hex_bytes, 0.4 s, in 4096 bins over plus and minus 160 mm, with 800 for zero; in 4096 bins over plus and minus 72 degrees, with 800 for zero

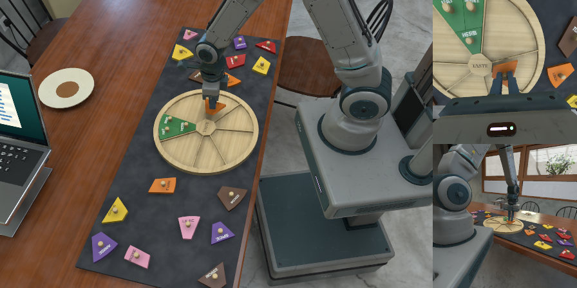R -19 859 750, 0 100 0, 10 0 99, 12. Base. Camera 1661, -1 82 57, 100 1 0

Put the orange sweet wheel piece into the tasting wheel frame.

7F27F188B800800807FFF800800800
